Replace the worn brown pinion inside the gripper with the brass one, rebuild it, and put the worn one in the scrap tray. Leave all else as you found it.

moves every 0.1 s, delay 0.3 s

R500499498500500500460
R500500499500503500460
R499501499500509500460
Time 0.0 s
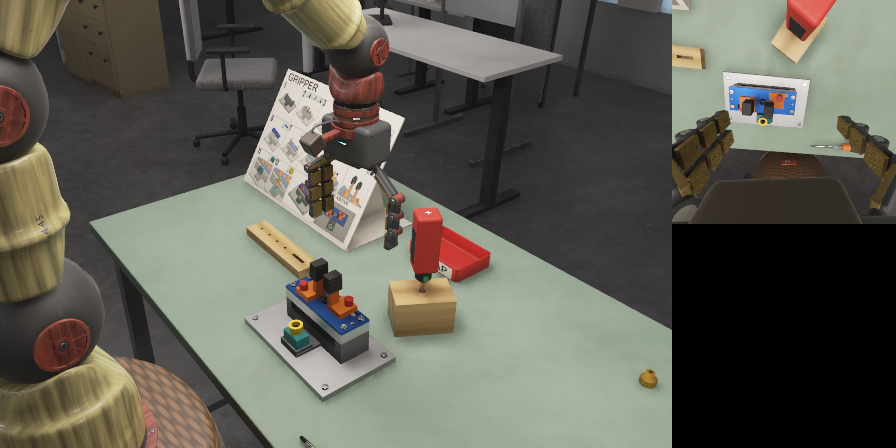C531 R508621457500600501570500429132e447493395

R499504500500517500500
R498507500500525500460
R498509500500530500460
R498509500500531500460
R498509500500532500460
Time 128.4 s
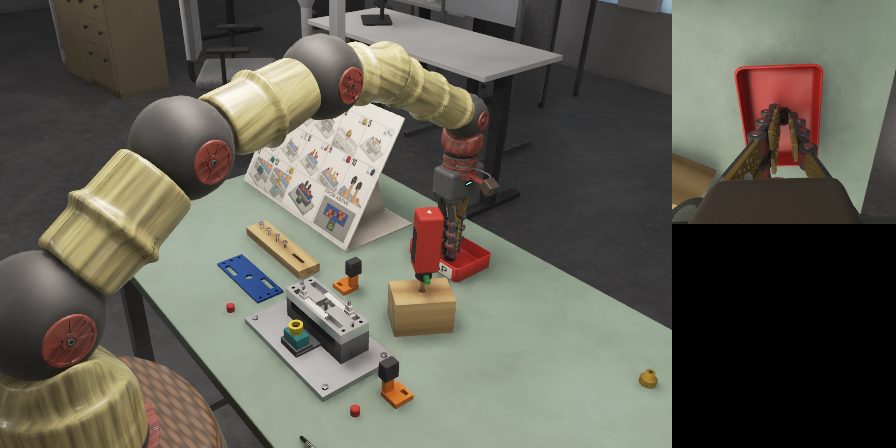C531 R560670524500600500580500560011e495560451

hold
hold
R500497498
hold
hold
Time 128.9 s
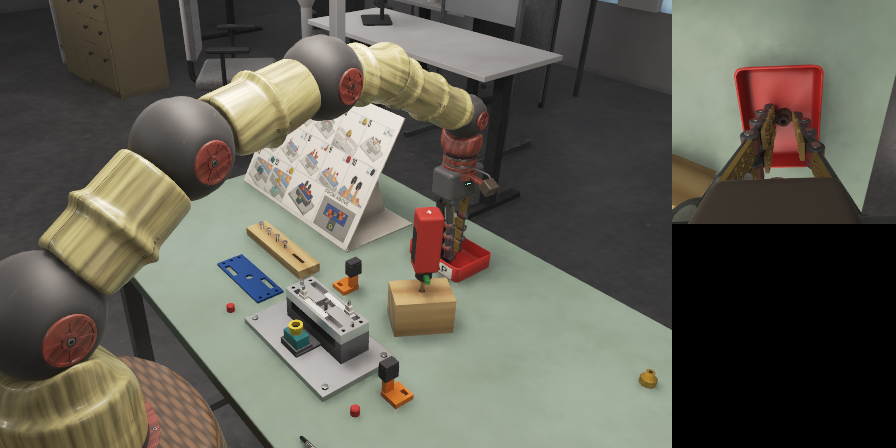C531 R559671524500600499580500560023e495561451

hold
R500491498
R500482498501500500504
R501471497
R504467492
R514471480
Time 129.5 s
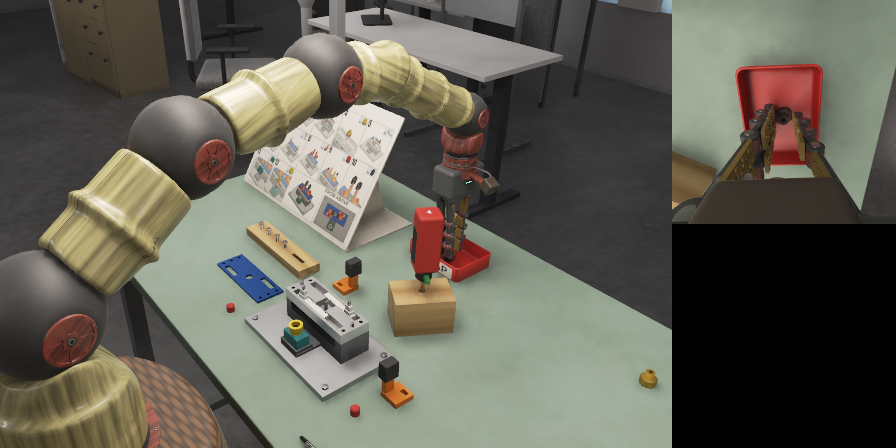C531 R560667524500600500580500560023e494559450

R523479467
R530488458
R532493456
R531498455
R531498456
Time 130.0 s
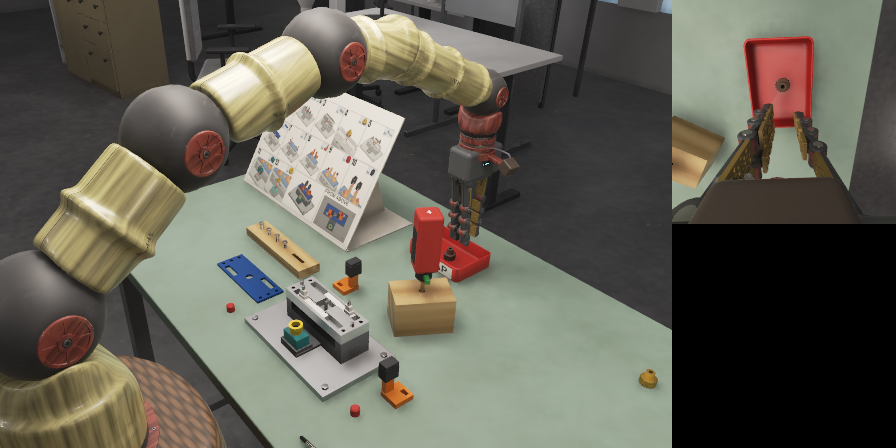C531 R567656515500600501580499560027e496551445

R531498456499501500500
R531499455
R531499456
R531499456
R531499456
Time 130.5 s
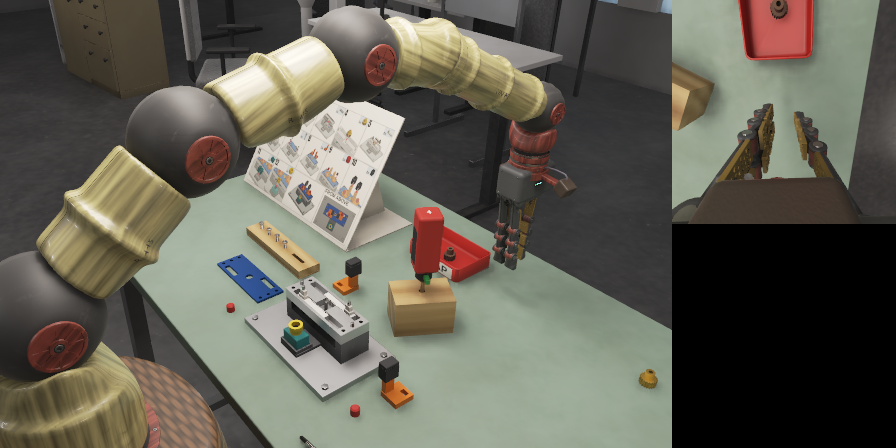C531 R584655492500600500580500560027e504548433

R531499456
R531498457
R530499457
R530499457
R530499457
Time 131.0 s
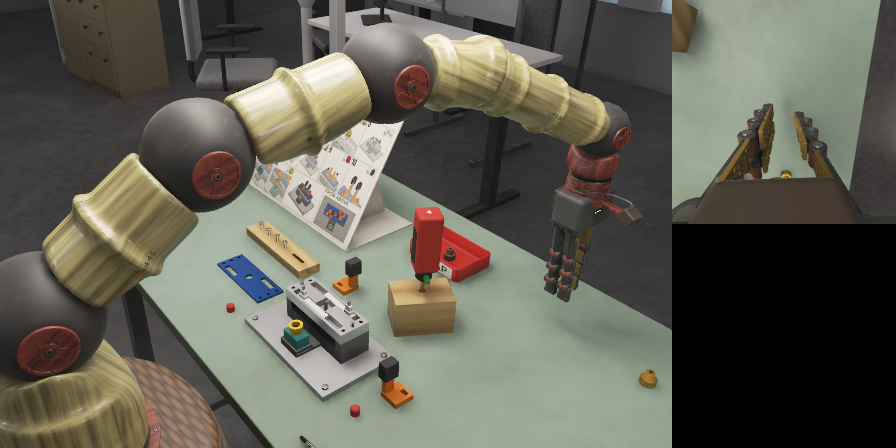C531 R601656469500600500580500560027e513550422

R530501457
R529504458
R527511461500500500500
R523516467
R513520479
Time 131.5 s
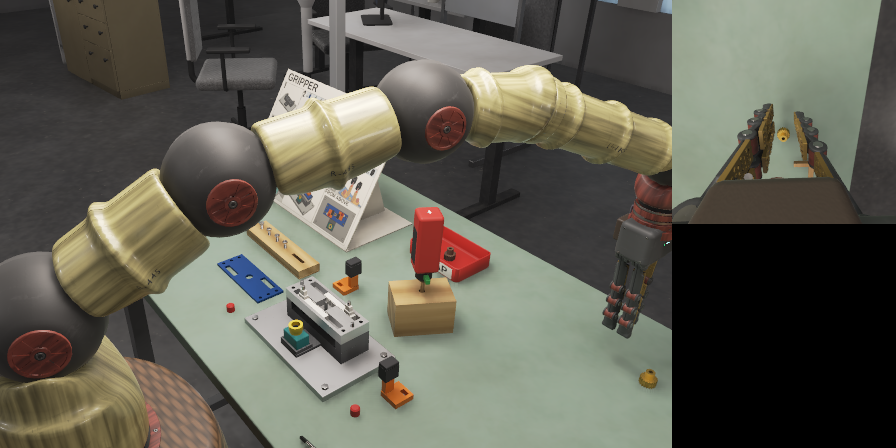C531 R619657444500600500580500560027e524560409

R504516492
R497508500
R497500501
hold
hold
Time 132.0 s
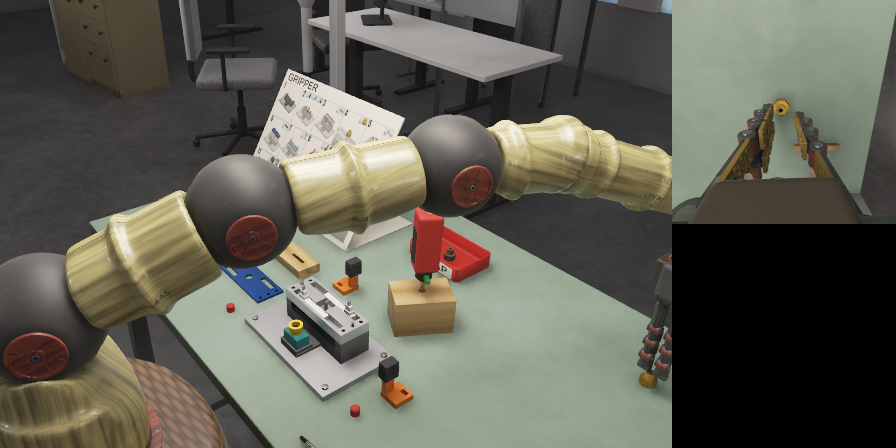C531 R627666435499600500580501560027e529570404

R495506500
R492512502
R492514502
R496508501
R498504499
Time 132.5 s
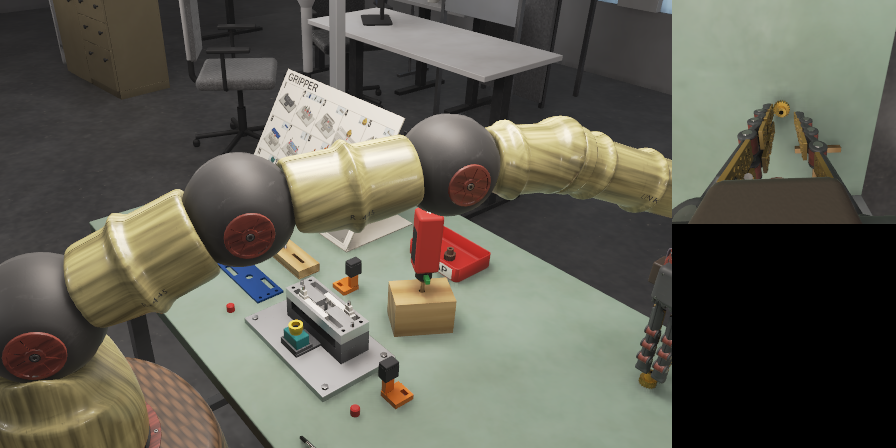C531 R626668435499600500580500560027e529570405

hold
R498498500
R497497500500500499479
hold
hold
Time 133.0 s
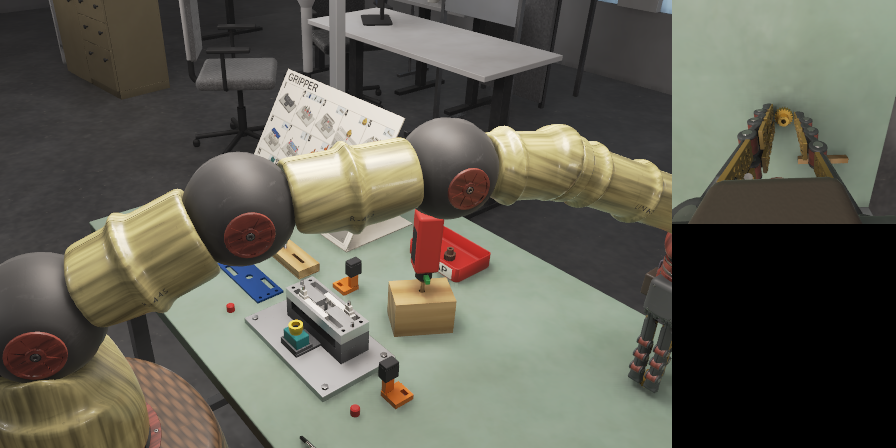C531 R625672435500600500580500560027e529571405

hold
hold
hold
R498498500
hold
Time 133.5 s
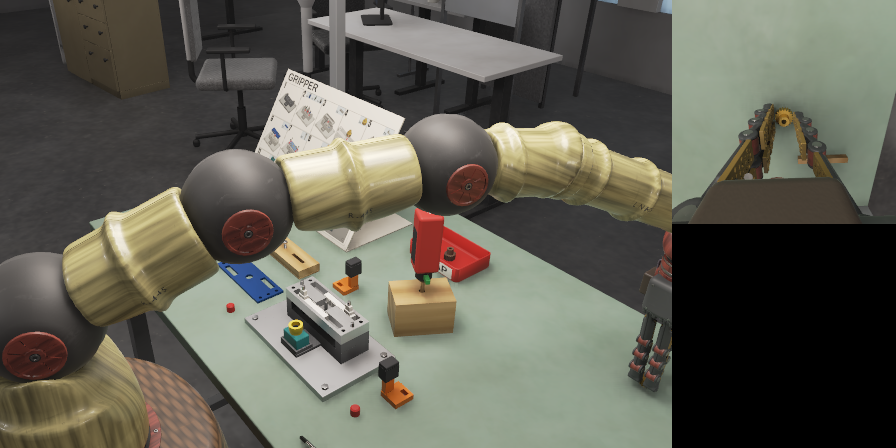C531 R625672435500600500580500560023e528570405

hold
hold
hold
hold
R498490499
